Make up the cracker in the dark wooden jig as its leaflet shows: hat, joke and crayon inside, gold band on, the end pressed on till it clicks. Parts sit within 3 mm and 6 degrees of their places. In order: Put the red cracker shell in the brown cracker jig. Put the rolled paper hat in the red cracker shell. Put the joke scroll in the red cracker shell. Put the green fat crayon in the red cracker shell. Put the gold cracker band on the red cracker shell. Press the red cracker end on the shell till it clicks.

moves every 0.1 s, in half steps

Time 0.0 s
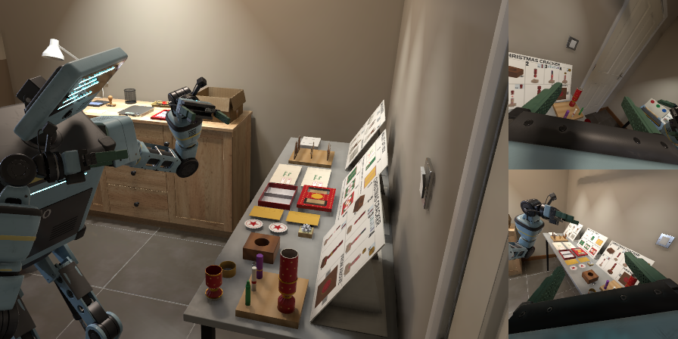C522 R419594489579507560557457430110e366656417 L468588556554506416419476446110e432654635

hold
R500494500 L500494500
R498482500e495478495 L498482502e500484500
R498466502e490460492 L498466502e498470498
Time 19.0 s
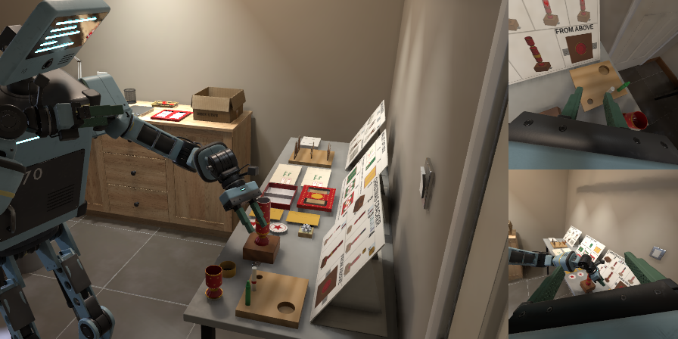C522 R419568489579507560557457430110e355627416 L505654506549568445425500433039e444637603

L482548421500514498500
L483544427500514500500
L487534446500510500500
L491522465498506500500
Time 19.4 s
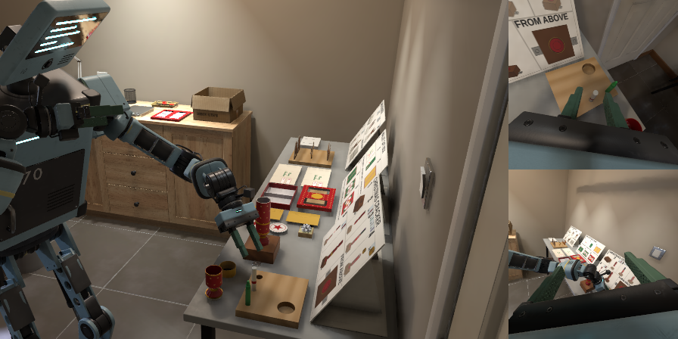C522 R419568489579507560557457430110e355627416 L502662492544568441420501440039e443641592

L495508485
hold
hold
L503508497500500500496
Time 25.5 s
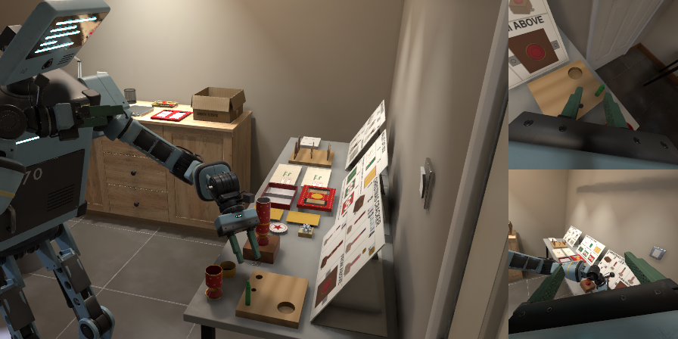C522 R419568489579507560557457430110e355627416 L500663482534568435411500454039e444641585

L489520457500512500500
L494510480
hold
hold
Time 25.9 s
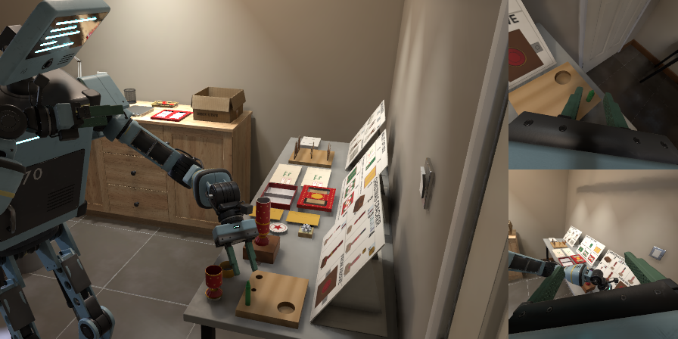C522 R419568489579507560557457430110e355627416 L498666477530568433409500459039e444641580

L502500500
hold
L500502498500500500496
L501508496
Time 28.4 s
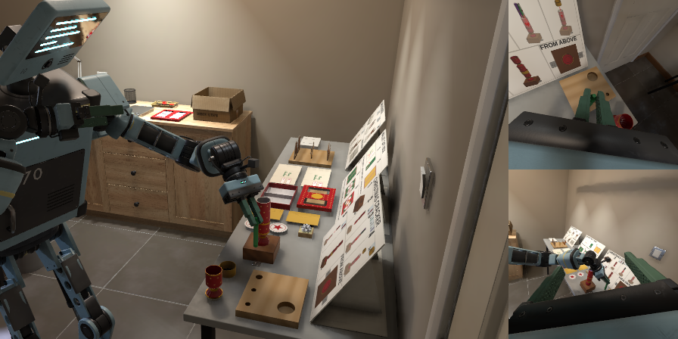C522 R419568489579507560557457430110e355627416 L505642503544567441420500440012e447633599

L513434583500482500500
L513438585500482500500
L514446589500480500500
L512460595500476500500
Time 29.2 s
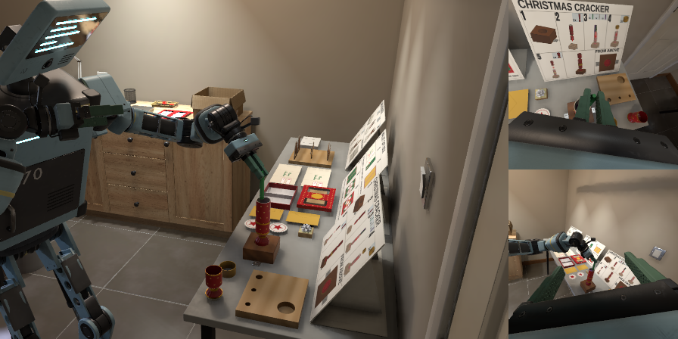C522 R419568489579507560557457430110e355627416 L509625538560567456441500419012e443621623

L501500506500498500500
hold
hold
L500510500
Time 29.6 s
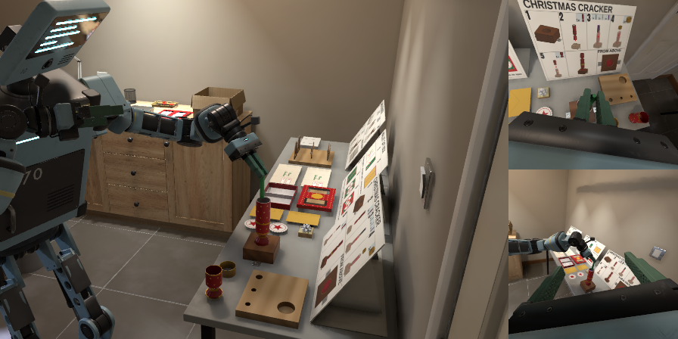C522 R419568489579507560557457430110e355627416 L509625539560567457441500419012e443621623

L498522500
L496538499
L496550499
L496558499
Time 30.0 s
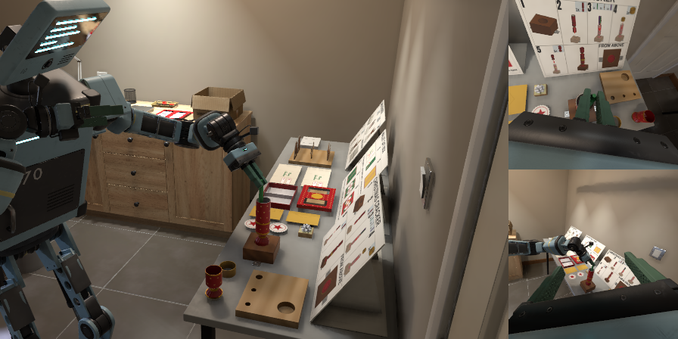C522 R419568489579507560557457430110e355627416 L509634538560567457441500419012e440624625

L498558500
L498546500
L500528500
L500514500
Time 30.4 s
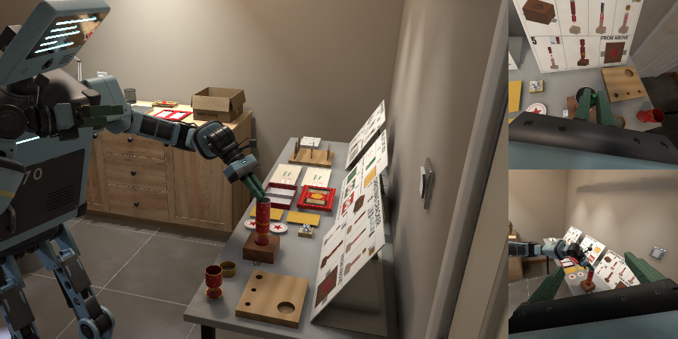C522 R419568489579507560557457430110e355627416 L508643538560567457441500419012e438627626

L500508500500500500538
L500502500
L500498500
hold
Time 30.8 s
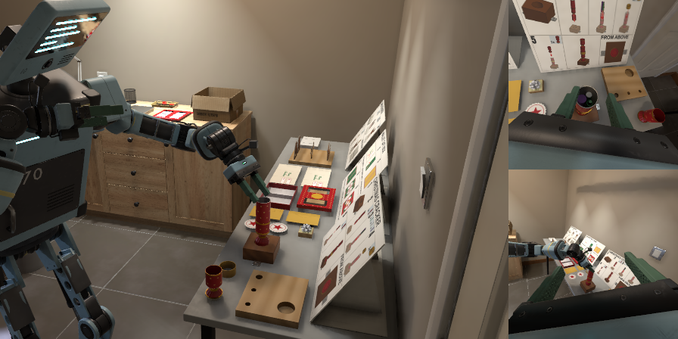C522 R419568489579507560557457430110e355627416 L508643538560567457441500419050e438627626

hold
hold
L493492496500502500500
L484486490502506500515
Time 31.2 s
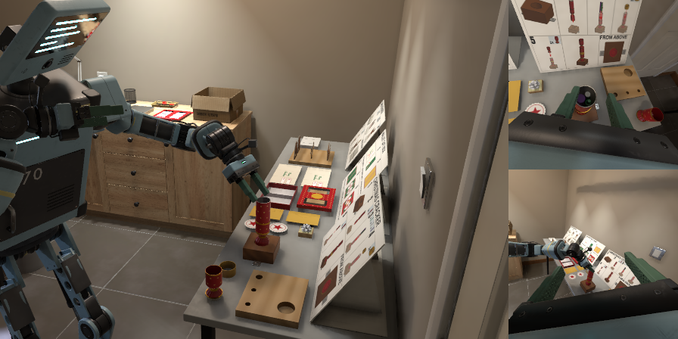C522 R419568489579507560557457430110e355627416 L507642538559567456440500420050e438627626

L460488477502514502500
L438500464502522502521
L430524456502524502500e495506503
L434548455502520502500
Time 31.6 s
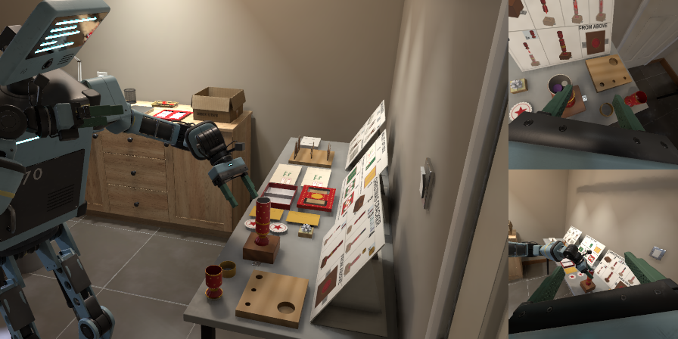C522 R419569489579507560557457430110e355627416 L494644530551569449429500430074e437627626

L449572460502514502500
L464586466500508500500
L474594470500506500500
L473592472500506500500
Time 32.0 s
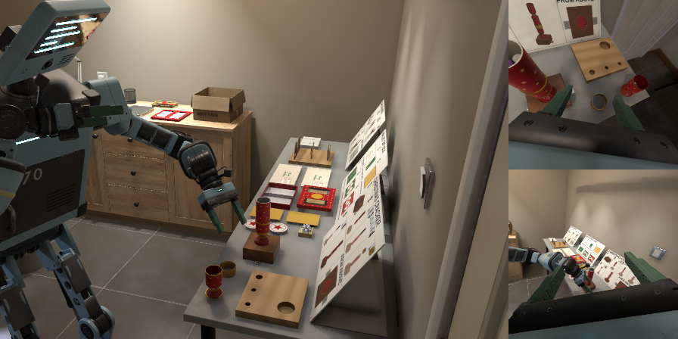C522 R419568489579507560557457430110e356627416 L487663522547569446424500435074e434636624

L475588472500504500500
L477582475500504500500
L482562480
L488538487500502500500
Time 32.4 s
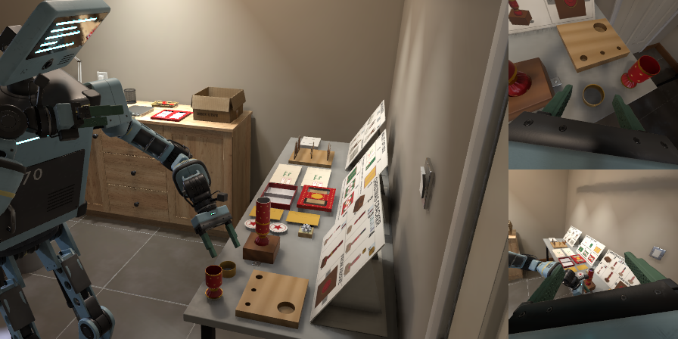C522 R419568489579507560557457430110e356627416 L482679517546570445423500436074e429645619

L495516495
hold
hold
L503512497
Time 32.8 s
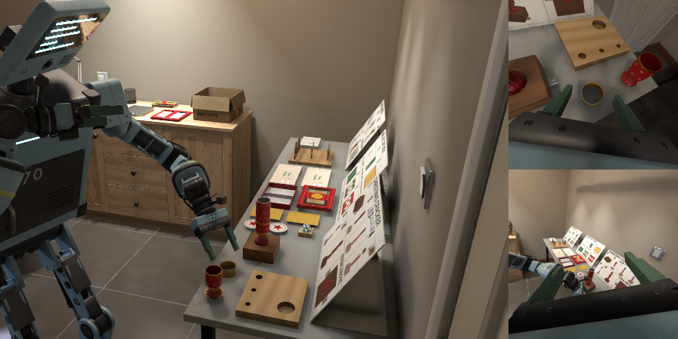C522 R419568489579507560557457430110e356627416 L482680517546569444423500437074e428646619

L506526491502500500490
L509538488
L510544484e500514480
L509540486
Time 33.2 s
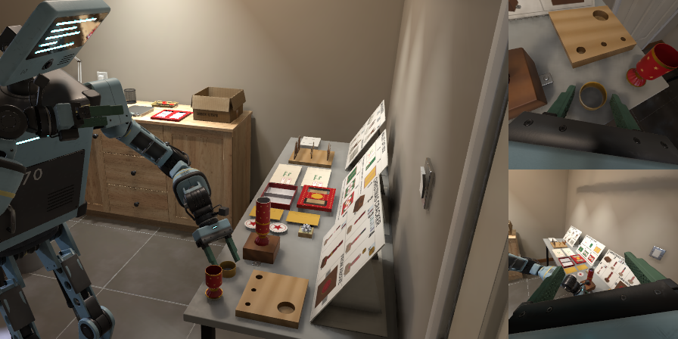C522 R419569489579507560557457430110e356627416 L484689514545570445423501437064e428649615

L506528489500500500479
L503512495
hold
hold
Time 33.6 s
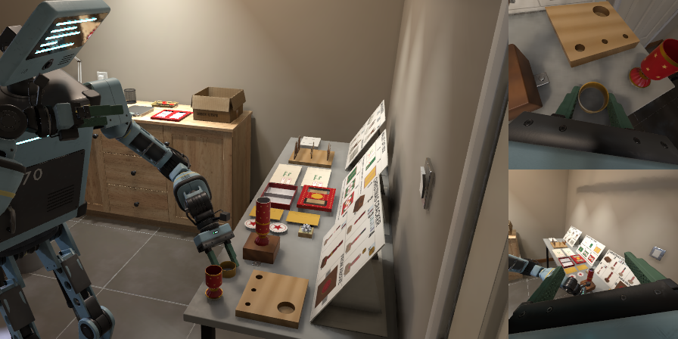C522 R419568489579507560557457430110e356627416 L485691513545570445423501437049e428650613

L500484500
L502466500500500500493
L504442501498500500504
L505424503
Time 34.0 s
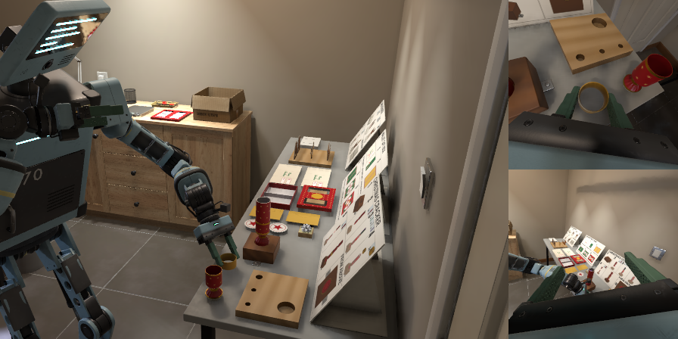C522 R419568489579507560557457430110e356627416 L485682513546570445423500437049e429648614

L509412506500498500500
L514410509502496500500
L520404512500494500500
L525402518500492500500
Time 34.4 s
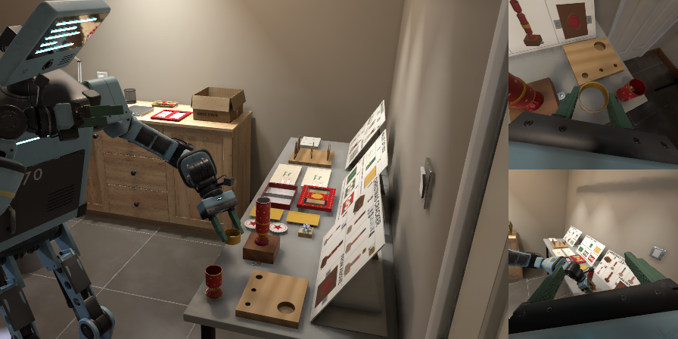C522 R419568489579507560557457430110e356627416 L488661515548570446425500434049e435641615

L531404525500492502500e531454507
L540410535500490502500
L551426550500486500500
L560446562500482500500
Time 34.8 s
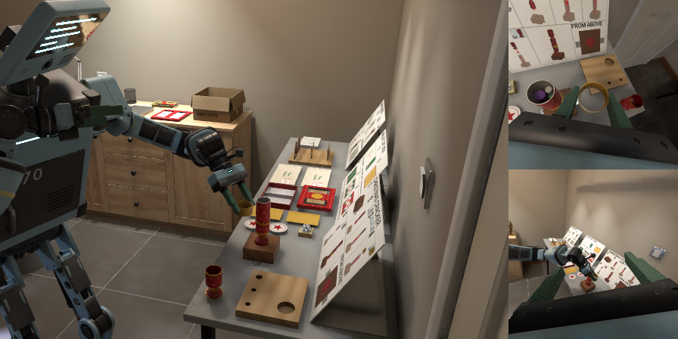C522 R419569489579507560557457430110e356627416 L498643525552570451431500427049e440632618

L565466571500482500500
L564486573500482500500
L549496558500486498500
L529498535500490498500
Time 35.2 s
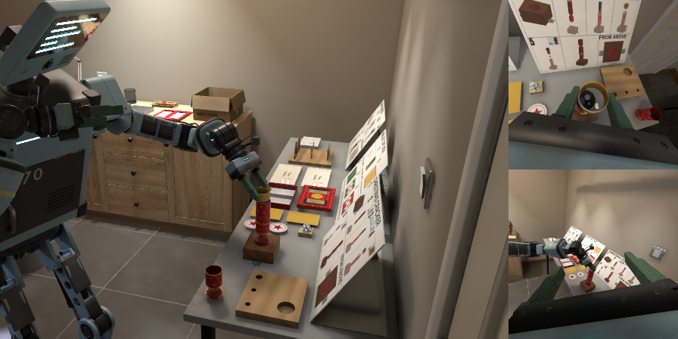C522 R419568489579507560557457430110e356627416 L510640538558570457440500420049e440626624

L515500517
hold
L500500500
hold
L500502500
L498510500
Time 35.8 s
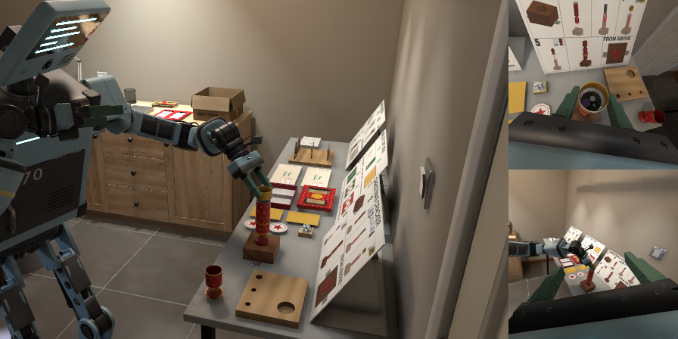C522 R419568489579507560557457430110e356627416 L511640540558570458442500419049e440626625

L498520500
L500528500
L500534500
L500552500
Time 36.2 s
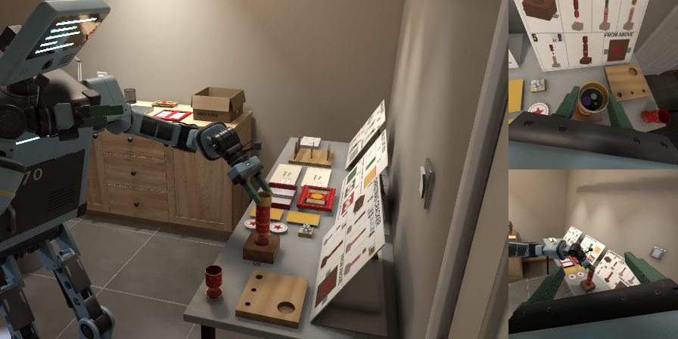C522 R419568489579507560557457430110e356627416 L511646540558570458441500419049e438628625

L500570502
L500564502
L498546502
L498526500
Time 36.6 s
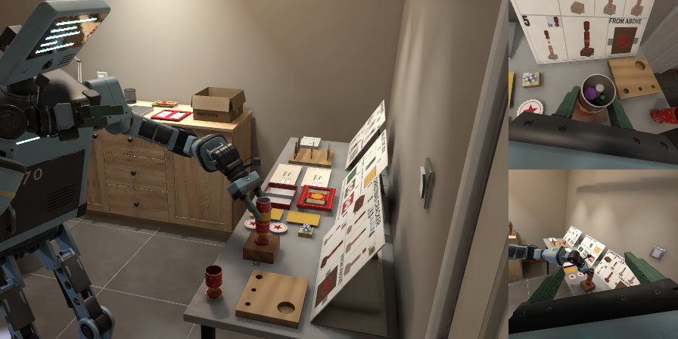C522 R419568489579507560557457430110e356627416 L511659540558570458441500419049e435632625

L500514500
hold
hold
hold
L500502500500500502528
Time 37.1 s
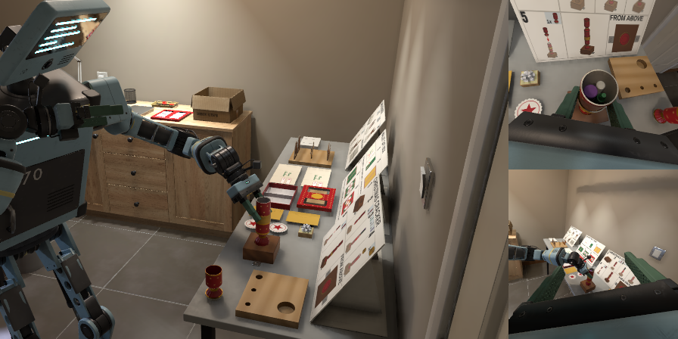C522 R419568489579507560557457430110e356627416 L511660540558569458441500419049e435633625

hold
hold
hold
L498498500
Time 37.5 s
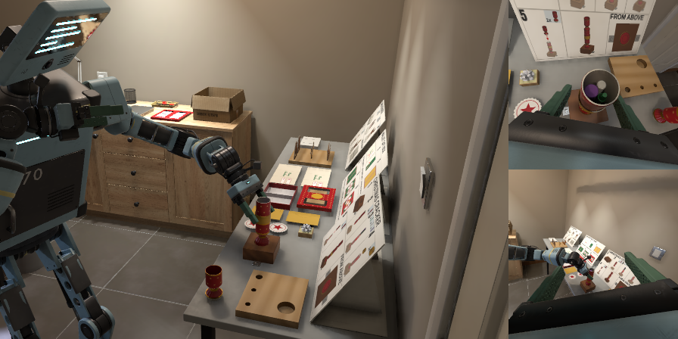C522 R419568489579507560557457430110e356627416 L511660540558570458441500419077e435633625

L488494508
L476490515
L453484519500504500500
L432480512500508500497
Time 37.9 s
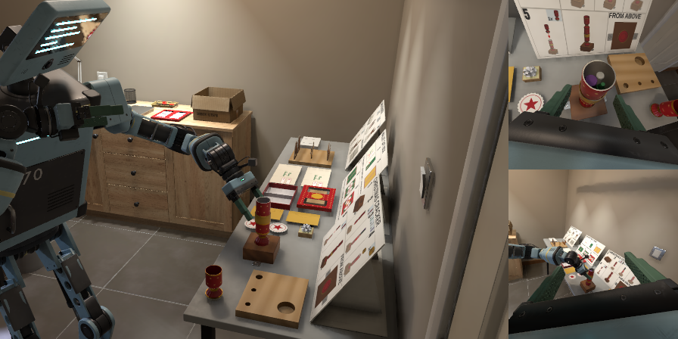C522 R419568489579507560557457430110e356627416 L505658542557570457440500420077e432630631

L425490480500514500507
L428502446498520500500
L439512423498522500500e506532471
L447516413498524498500e512540453
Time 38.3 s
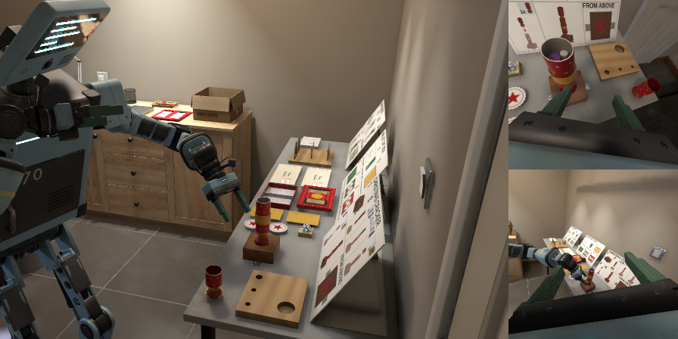C522 R419569489579507560557457430110e356627416 L489658533552569450431500428074e431631631

L452518408498524498500
L457518405498524500500
L461520404500522500500
L465520405500522500500
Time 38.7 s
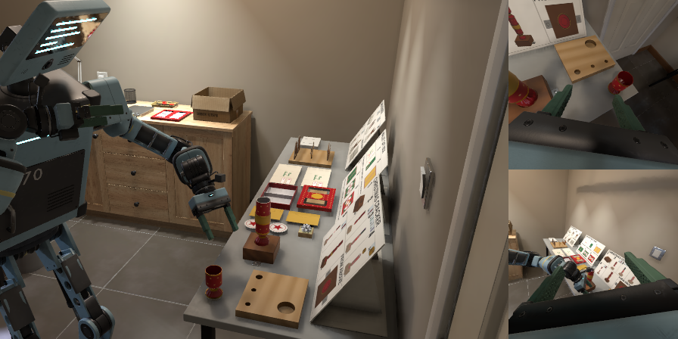C522 R419568489579507560557457430110e356627416 L480662512543568441419500441074e434641617

L471518408498520500500
L473516415498518500500
L481512437498514498500
L488506461498508498500
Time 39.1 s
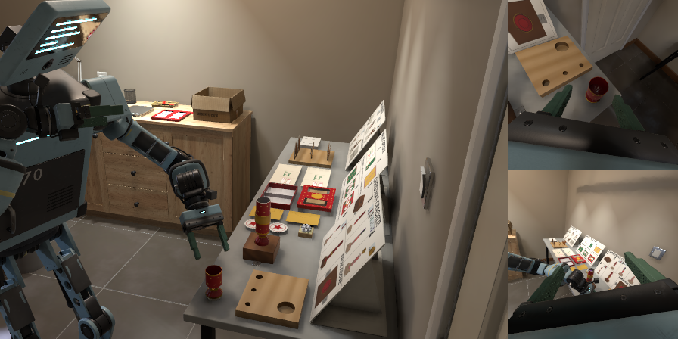C522 R419568489579507560557457430110e356627416 L474666494535568435412501453074e436647602

L494502482500504500500
hold
L500500500
hold
L500504498
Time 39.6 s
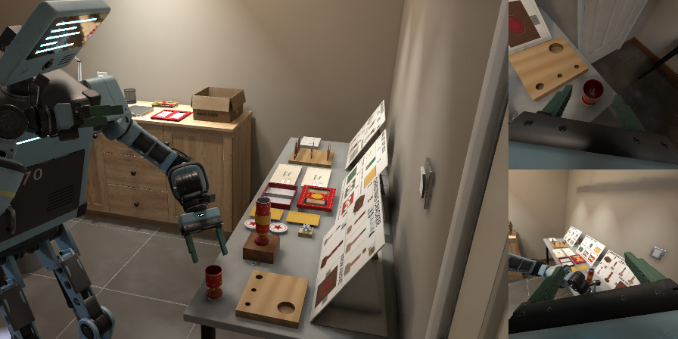C522 R419568489579507560557457430110e356627416 L474666492534568435411501454074e436648600

L504514493
L505528487500500500493
L509550475
L513564468
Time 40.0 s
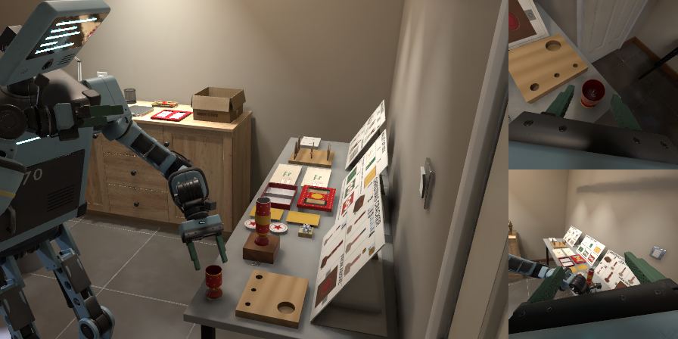C522 R419568489579507560557457430110e356627416 L475673489534568435411501454067e435650597

L512554474
L508536483498500500460
L504516493498500500460
L500504498500500500460
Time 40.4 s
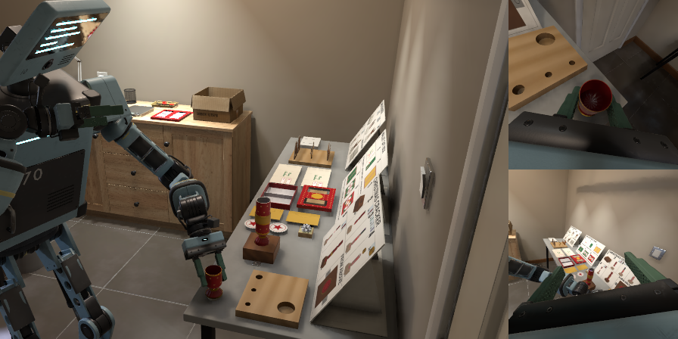C522 R419568489579507560557457430110e356627416 L477681484534567434411500455045e433653593

L500498500500500500490
L500500500500500500490
L500500500500500500490
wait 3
L502484502
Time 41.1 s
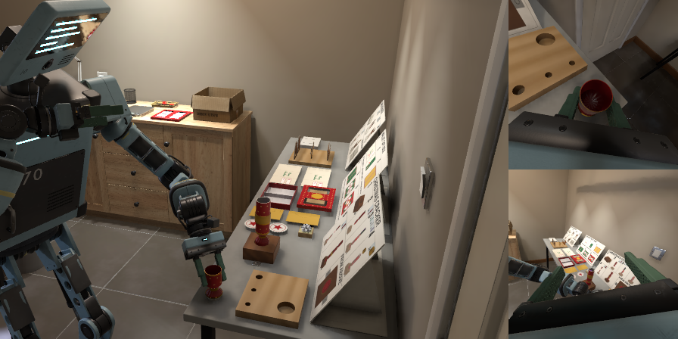C522 R419568489579507560557457430110e356627416 L477681484534567434411500455044e433653593

L503466505
L514444519e523474517
L523428536500498500500e528464531
L532422550500492502500
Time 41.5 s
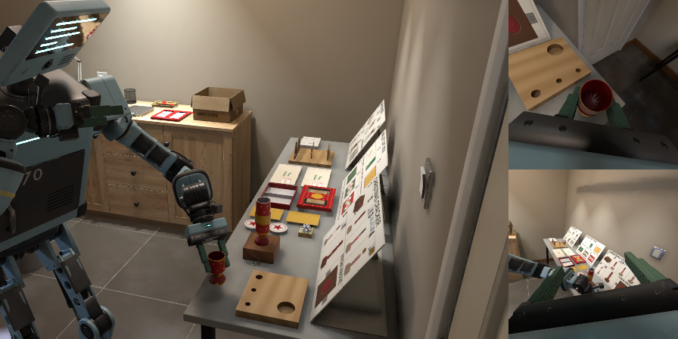C522 R419568489579507560557457430110e356627416 L480670489535567434411500454044e437648597

L536424559500486502500
L540426562500480500500
L542428564500476500500
L542428564500474500500
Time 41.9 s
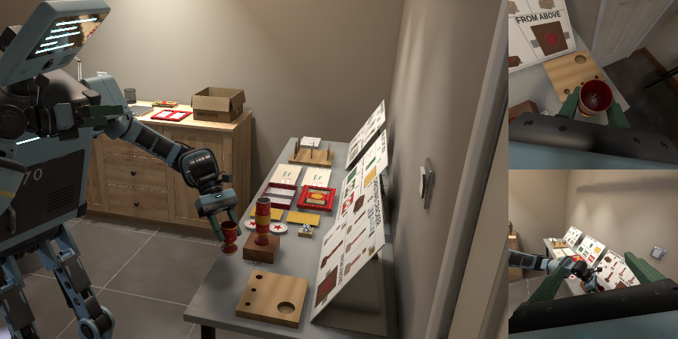C522 R419568489579507560557457430110e356627416 L488653502543567440419500442044e440641605

L543428566502472500500
L543430566502472500500
L545430569500474500500
L548440572500478500500
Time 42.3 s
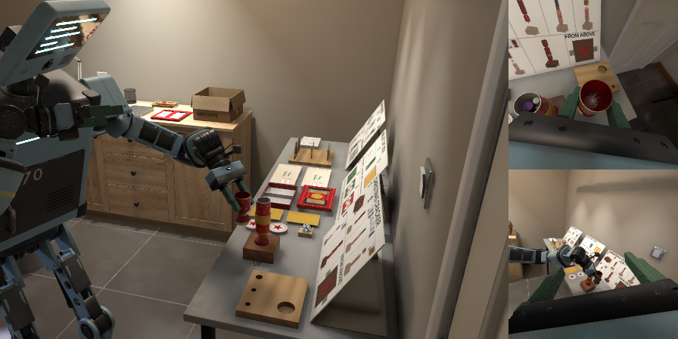C522 R419568489579507560557457430110e356627416 L497637517554567450432499426044e443633611

L551452576500482500500
L553470579500486500500
L551486576500490500500
L541496558
